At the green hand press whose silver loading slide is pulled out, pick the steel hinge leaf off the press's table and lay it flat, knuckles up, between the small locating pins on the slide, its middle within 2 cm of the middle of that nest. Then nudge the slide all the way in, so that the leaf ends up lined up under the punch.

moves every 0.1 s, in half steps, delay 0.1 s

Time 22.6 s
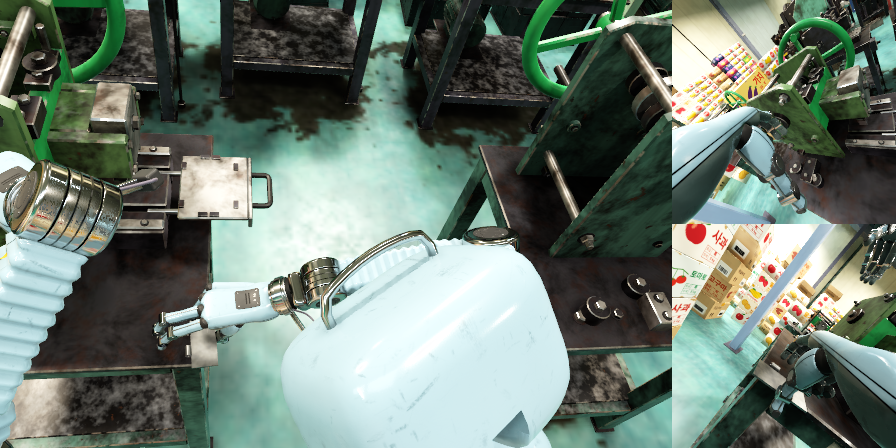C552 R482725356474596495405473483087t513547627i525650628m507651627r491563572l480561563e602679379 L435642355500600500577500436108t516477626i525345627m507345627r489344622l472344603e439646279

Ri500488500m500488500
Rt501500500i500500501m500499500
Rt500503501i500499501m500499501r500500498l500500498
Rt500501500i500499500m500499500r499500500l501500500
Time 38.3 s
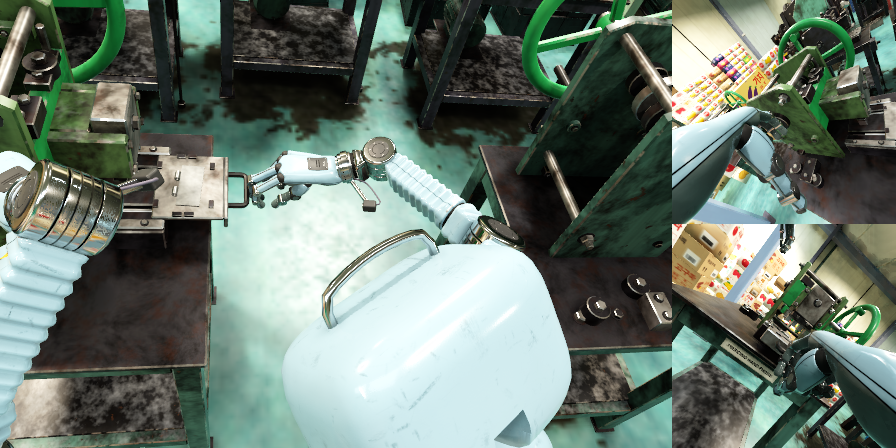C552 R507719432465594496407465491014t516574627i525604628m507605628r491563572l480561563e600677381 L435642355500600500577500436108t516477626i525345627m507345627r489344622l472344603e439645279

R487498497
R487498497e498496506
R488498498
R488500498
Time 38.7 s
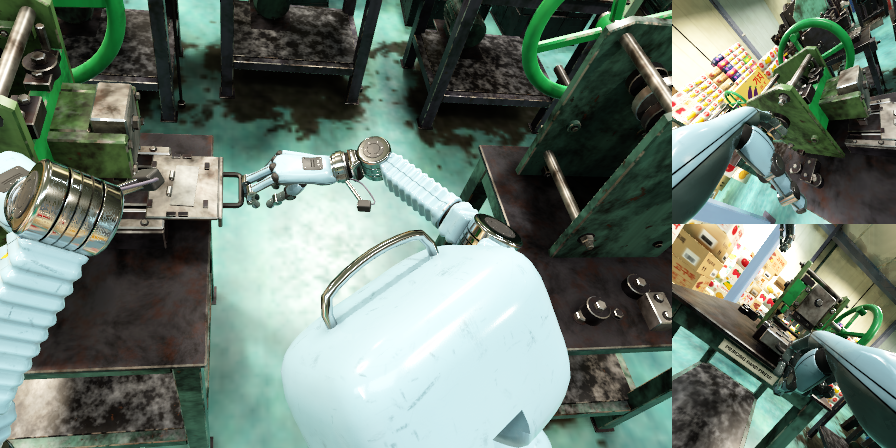C552 R504719431466594496407465491014t516574627i525604628m507605628r491563572l480561563e599677382 L435642355500600500577500436108t516477626i525345627m507345627r489344622l472344603e439646279

R488498498
R488500498
R488500498
R488500498
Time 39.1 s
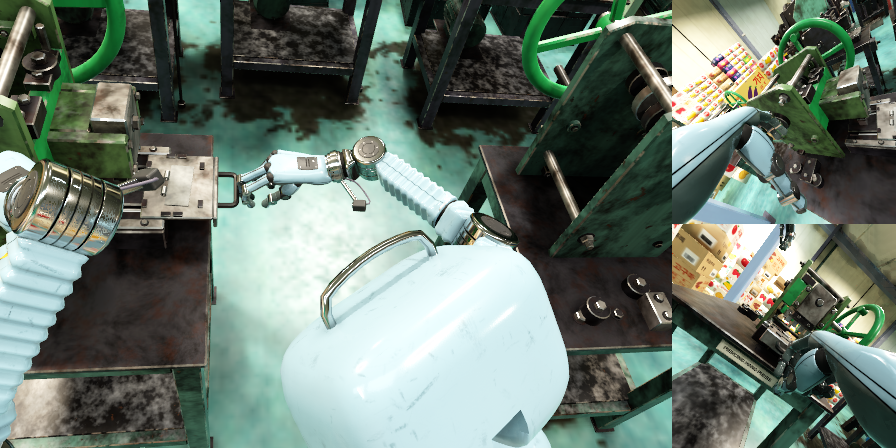C552 R502719431465594496407465491014t516574627i525604628m507605628r491563572l480561563e597677383 L435642355500600500577500436108t516477626i525345627m507345627r489344622l472344603e439646279

R487500497
R487500497
R487500497
R488500498m501501500
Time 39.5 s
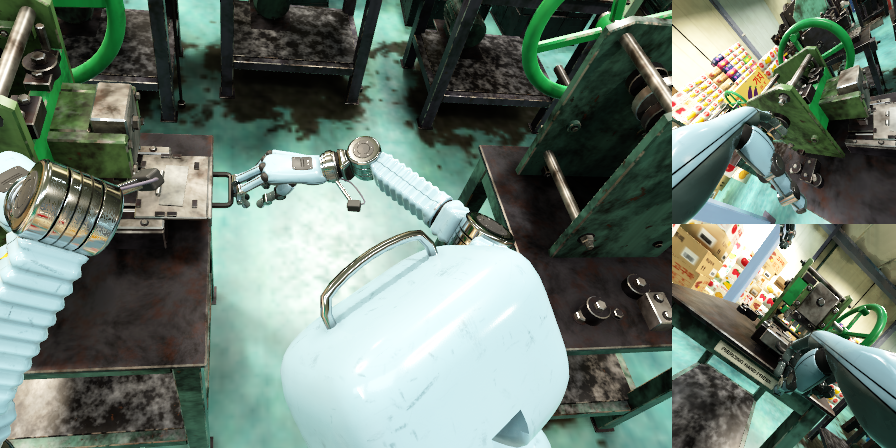C552 R499719431465594496407465491014t516574627i525604628m507605628r491563572l480561563e596678383 L435642355500600500577500436108t516477626i525345627m507345627r489344622l472344603e439646279

R490500497m501501499
R490498497
R488498498
R488498498
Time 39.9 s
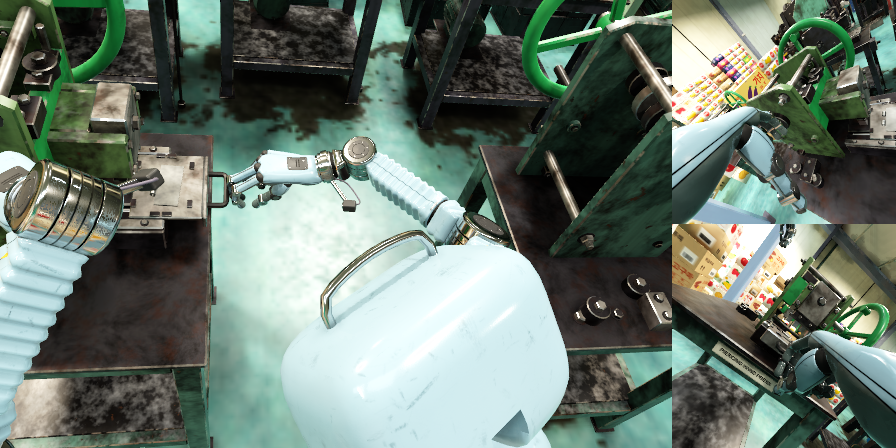C552 R497719431465594496407465491014t516574627i525604628m507604626r491563572l480561563e594678383 L435642355500600500577500436108t516477626i525345627m507345627r489344622l472344603e439646279

R488498498m499501501
R487498497
R487500497
R488500498
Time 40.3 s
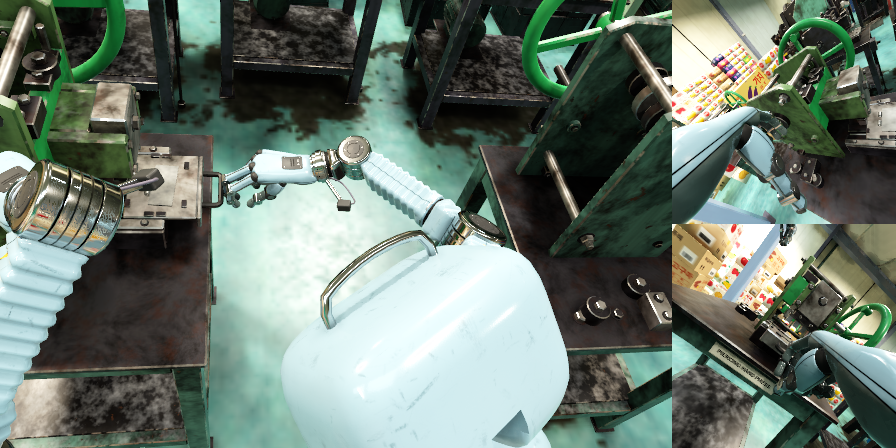C552 R494719430465594496407465491014t516574627i525604628m507605627r491563572l480561563e593678384 L435642355500600500577500436108t516477626i525345627m507345627r489344622l472344603e439646279

R488500498
R488498498
R488498498
R488500498
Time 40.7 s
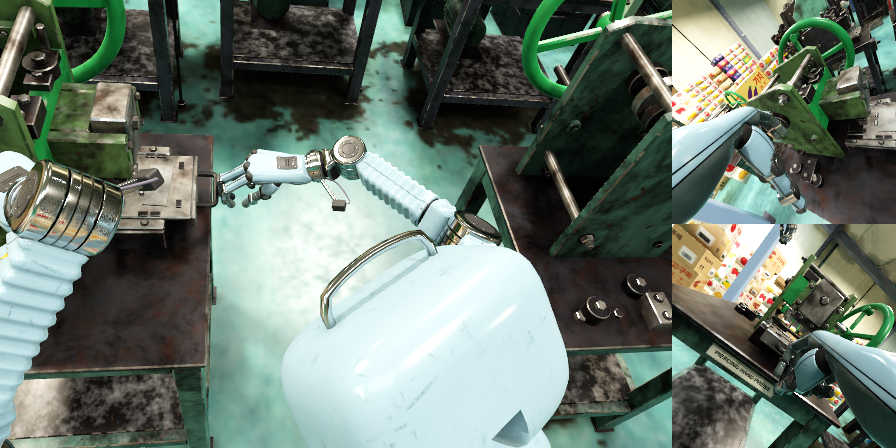C552 R492719430465594496407465491014t516574627i525604628m507604627r491563572l480561563e591678384 L435642355500600500577500436108t516477626i525345627m507345627r489344622l472344603e439646279

R487500497
R488500498
R488500498
R488500498
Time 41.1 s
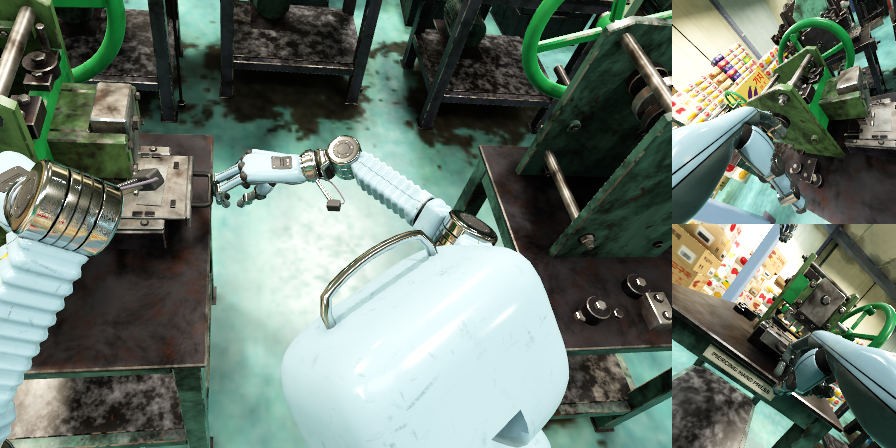C552 R489719430465594496407465491014t516574627i525604628m506605627r491563572l480561563e589679385 L435642355500600500577500436108t516477626i525345627m507345627r489344622l472344603e439646279

R488500498
R488500498m501501501
R487498497
R487498497
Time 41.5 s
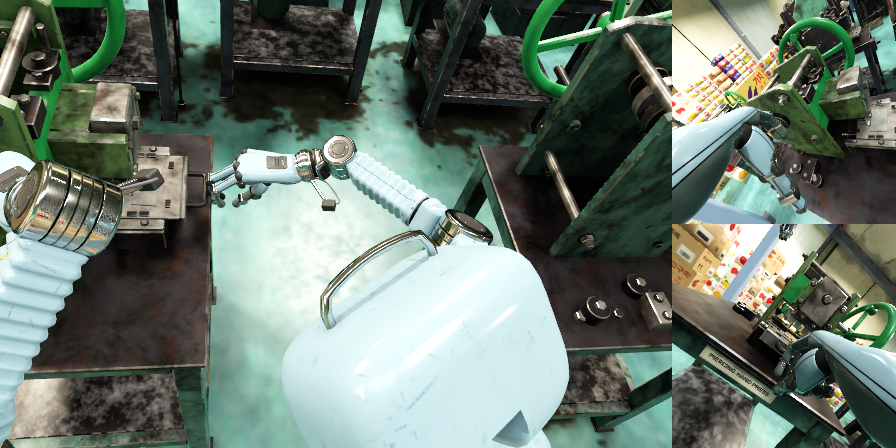C552 R487719430465594496407465492014t516574627i525604628m507605628r491563572l480561563e587679385 L435642355500600500577500436108t516477626i525345627m507345627r489344622l472344603e439646279

R487498497
R490500497
R490500497m500501500
R491500498
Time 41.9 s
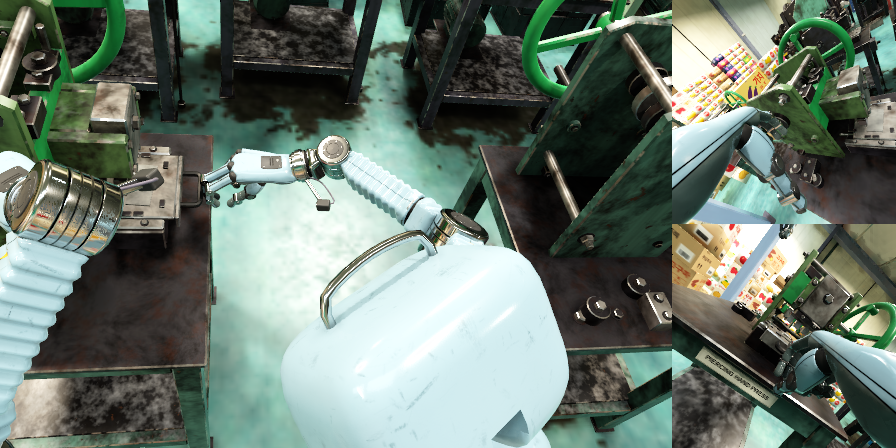C552 R484719430465594496407465491014t516574627i525604628m507605628r491563572l480561563e585679385 L435642355500600500577500436108t516477626i525345627m507345627r489344622l472344603e439646279

R491500498
R493498499m499500499
R494498498
R494498498
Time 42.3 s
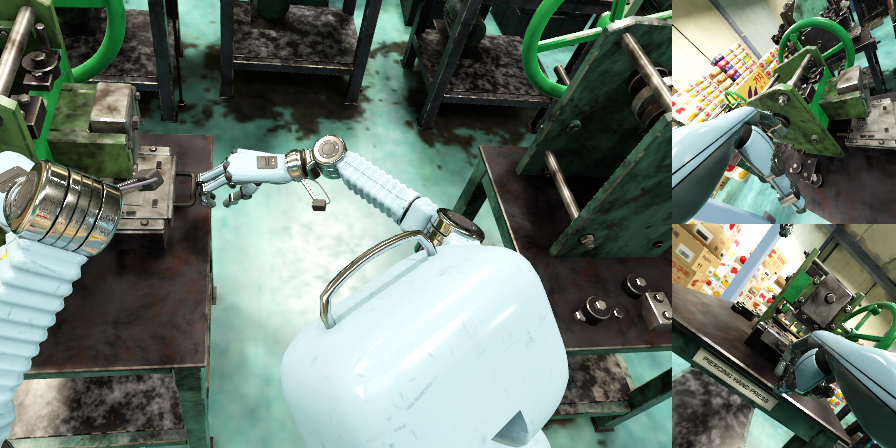C552 R483719429466594496407465491014t516574627i525604628m507605627r491563572l480561563e584679385 L435642355500600500577500436108t516477626i525345627m507345627r489344622l472344603e439646279

R494500498
R494500501
R494500501
R493498499
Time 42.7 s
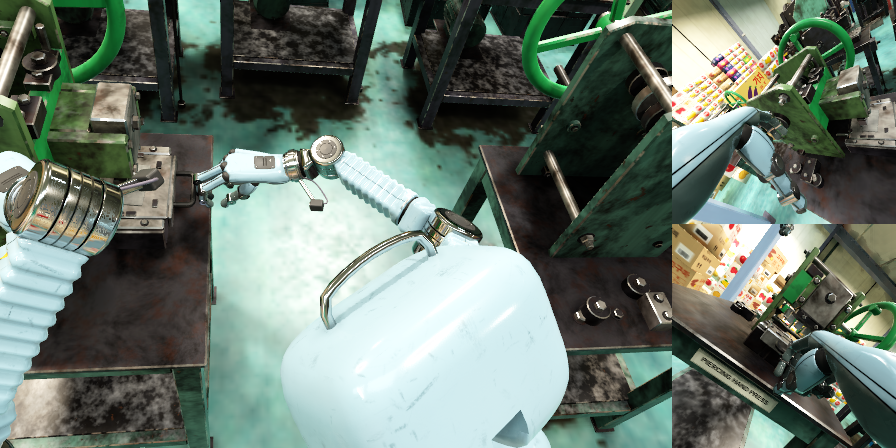C552 R481719429465594496407465491014t516574627i525604628m506604627r491563572l480561563e583679385 L435642355500600500577500436108t516477626i525345627m507345627r489344622l472344603e439646279

R493500496m501501501
R491500498
R491500498
R488500495m500503501
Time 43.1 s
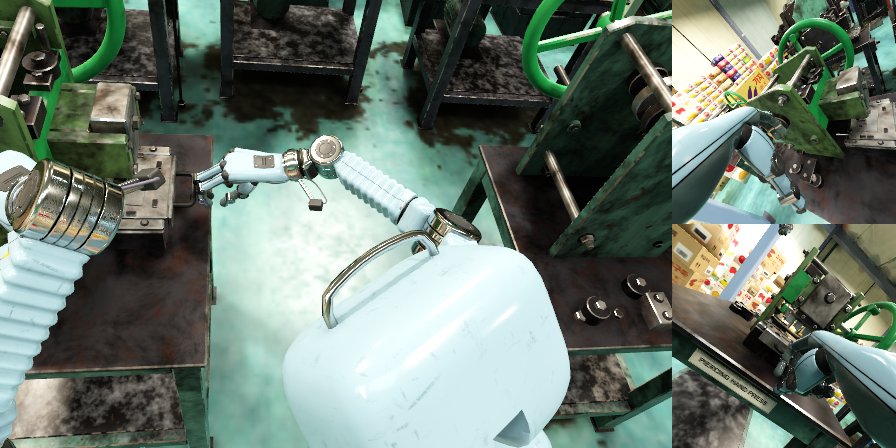C552 R481719430465594496407465492013t516574627i525604628m507602627r491563572l480561563e582680385 L435642355500600500577500436108t516477626i525345627m507345627r489344622l472344603e439646279

R487500494m500504501
R487502494m500506502
R500502497m500507502
Rm500509502
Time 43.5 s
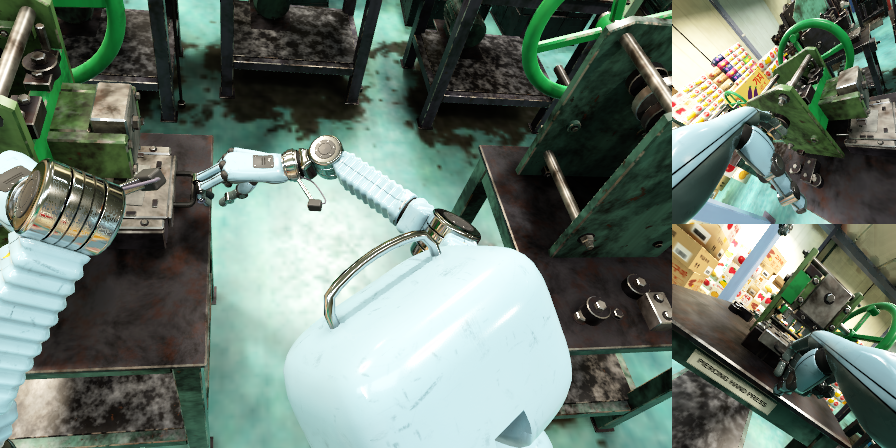C552 R481719430464593496407464492012t516573627i525604628m507600627r491563572l480561563e582680385 L435642355500600500577500436108t516477626i525345627m507345627r489344622l472344603e439646279

L498500499
Rm500507501
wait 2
R503500497m500507501
R511500499m501508501
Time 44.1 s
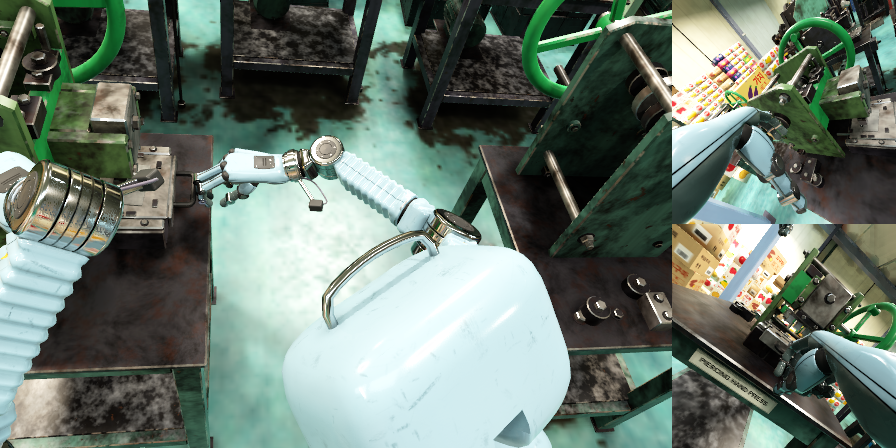C552 R481719429465593496407464492013t516574627i525604628m507603628r491563572l480561563e582680385 L435642355500600500577500436108t516477626i525345627m507345627r489344622l472344603e439646279

R520496501m501506500 L500500500
R530494501
R540494502m500497499
R543494504m499495499
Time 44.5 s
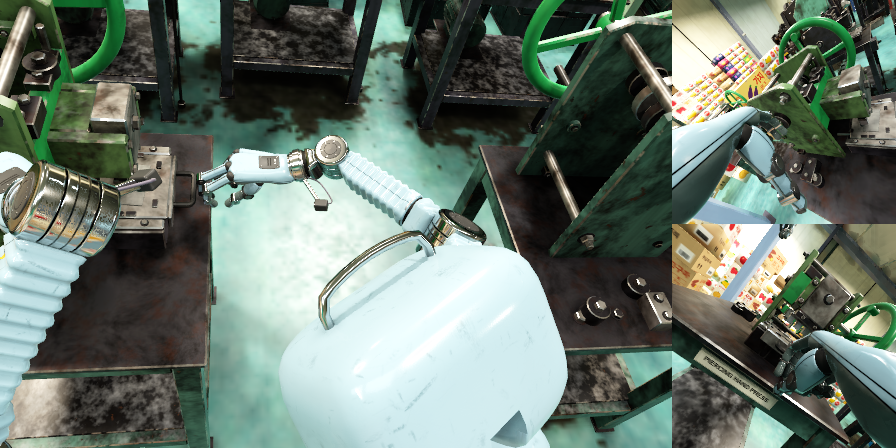C552 R484719429465594496407465491017t516574627i525604628m507611628r491563572l480561563e585679385 L434642354500600500577500436108t516477626i525345627m507345627r489344622l472344603e439646279

R540490505m499495500
R536490504m500497500
R522494502
R504496498
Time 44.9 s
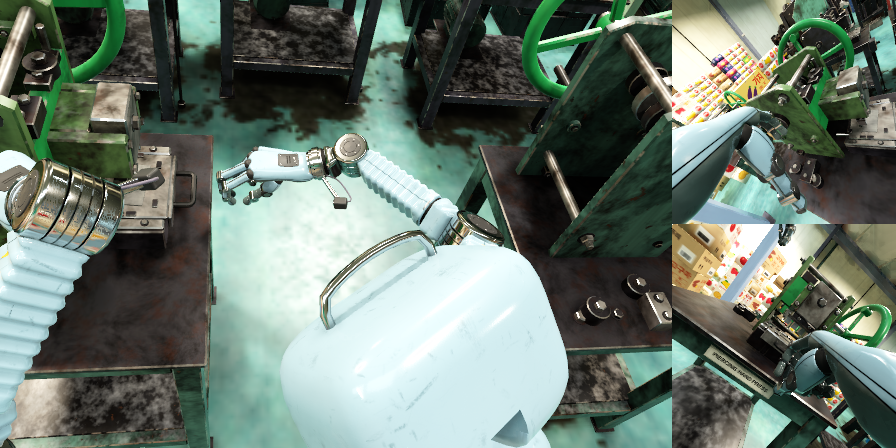C552 R494717431466594496407465492014t516574627i525604628m507605627r491563572l480561563e592678384 L435642355500600500577500436108t516477626i525345627m507345627r489344622l472344603e439646279

hold
R497500497
Rt500497501i500506500m500505500
R504498498t500486502i500518500m500517500
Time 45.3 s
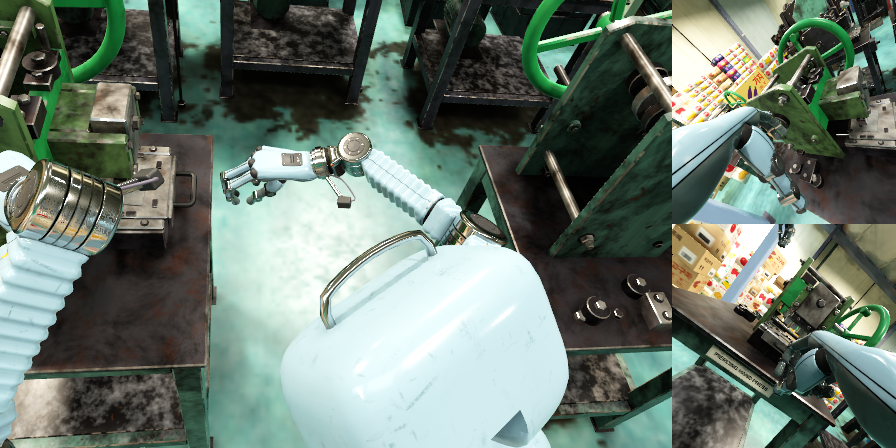C552 R494717431466594496407465491014t516574627i525604628m507605627r491563572l480561563e593678384 L435642355500600500577500436108t516477626i525345627m507345627r489344622l472344603e439646279

R513494500t501478502i500528500m500525500
R523490501t501468500i500532500m500531500
R532486503t500470500i500533499m500530500
R539480503t500474497m500523499
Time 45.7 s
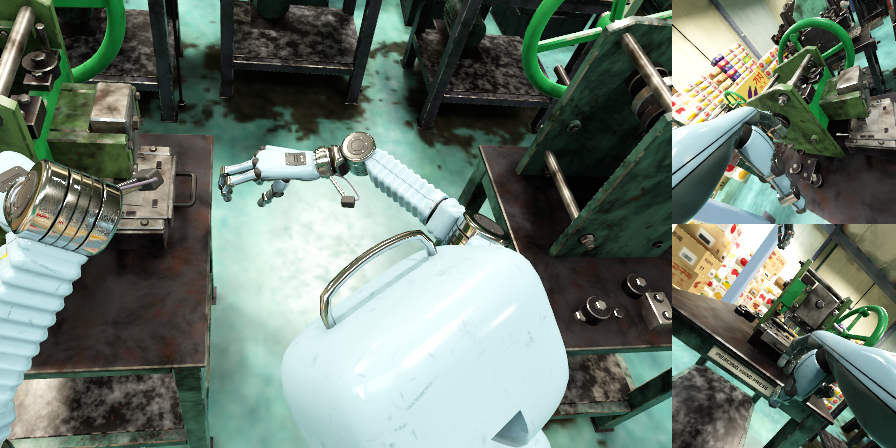C552 R497716431466594496407465491066t516550630i526634628m507632628r491563572l480561563e595677384 L435642355500600500577500436108t516477626i525345627m507345627r489344622l472344603e439646279

R544474503t500484497i500510499
R547468502e540474499
R547464502
R542460503
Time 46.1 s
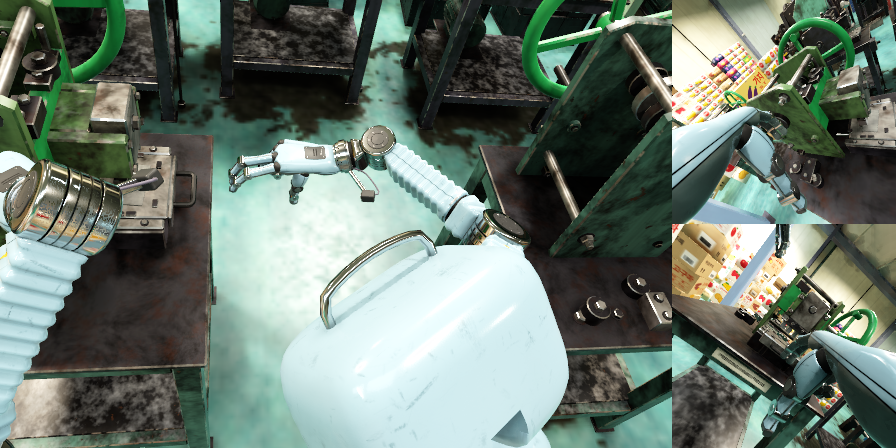C552 R506711431466594496407465491108t516524627i526655627m507654627r491563572l480561563e603674383 L435642355500600500577500436108t516477626i525345627m507345627r489344622l472344603e439646279

R537462502
R533466501
R527470502
R517478501
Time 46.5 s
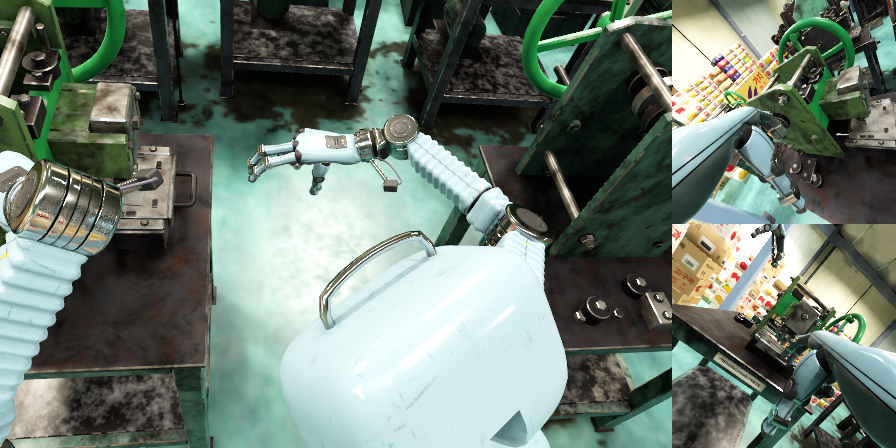C552 R515703432465594496407465492108t516523626i526655627m507655627r491563572l480561563e609669382 L435642355500600500577500436108t516477626i525345627m507345627r489344622l472344603e439646279

R510486500
hold
hold
hold
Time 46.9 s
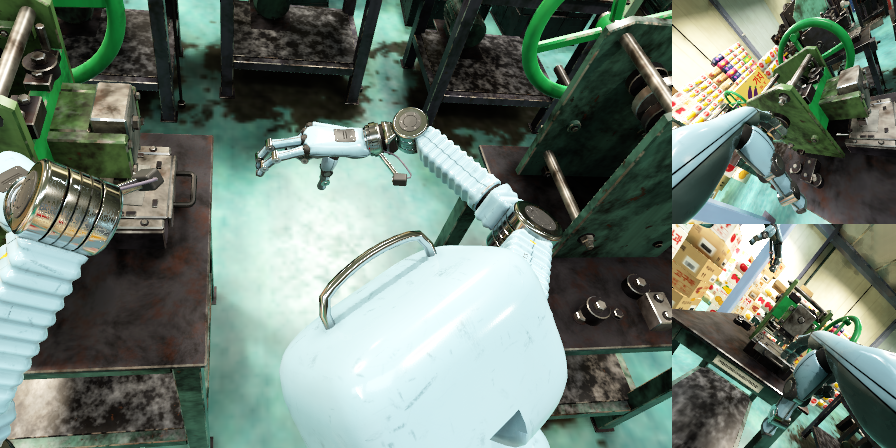C552 R517699433466594496407465491108t516523626i526655627m507655627r491563572l480561563e611667382 L435642355500600500577500436108t516477626i525345627m507345627r489344622l472344603e439646279

hold
hold
hold
hold
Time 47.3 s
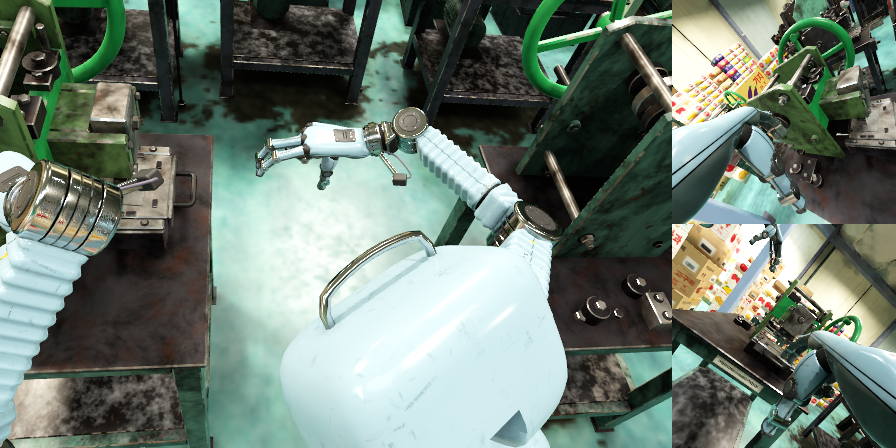C552 R517699433466594496407465491108t516523626i526655627m507655627r491563572l480561563e611667382 L435642355500600500577500436108t516477626i525345627m507345627r489344622l472344603e439646279

hold
hold
hold
hold
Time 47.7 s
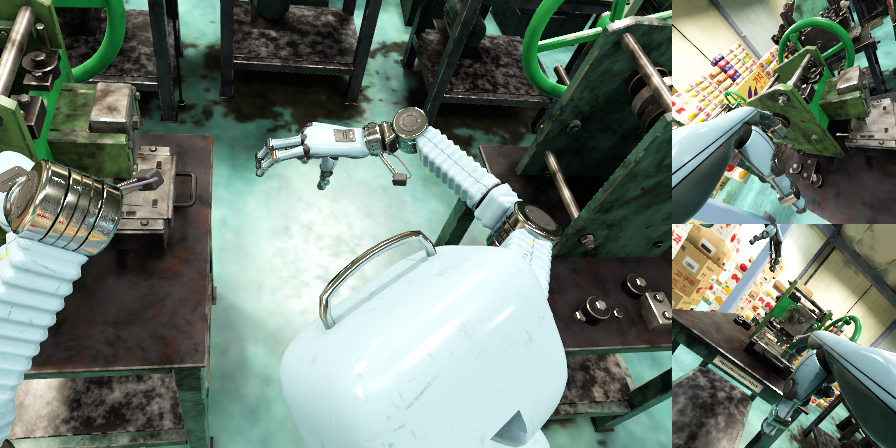C552 R517699433466594496407465491108t516523626i526655627m507655627r491563572l480561563e611667382 L435642355500600500577500436108t516477626i525345627m507345627r489344622l472344603e439646279

done
